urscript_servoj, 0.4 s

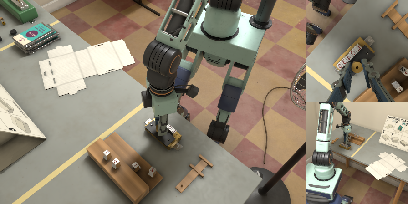R joints -7 30 -12 101 8 50 40, 521 -16 871, -1 0 -100, 74 67 0, 25. Torso joints 280. Base. Camera 918 164 1557, -54 -28 -79, -46 89 0
servoj([-0.1225, 0.5169, -0.2032, 1.7701, 0.1348, 0.8758, 0.6972])
rq_move(209)
set_torso([0.280])
set_base([0.000, 0.000, 0.0000])

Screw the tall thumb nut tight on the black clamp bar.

servoj([-0.2695, 0.5404, -0.3993, 1.7669, 0.2586, 0.8898, 1.4416])
rq_move(255)
set_base([0.000, 0.000, -0.0001])
